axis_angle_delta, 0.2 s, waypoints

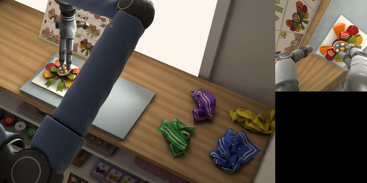R 756 125 99, -1 5 -100, -88 -47 -2, 99, tips 0 -38 175, 15 94 176, -15 73 178. Camera -436 -730 1416, 63 27 -73, 47 -88 8

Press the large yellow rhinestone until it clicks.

position: -0.1 -1.0 0.1; gripper: 9.9; index: 0.0 0.0 0.0; middle: 0.0 0.0 0.0
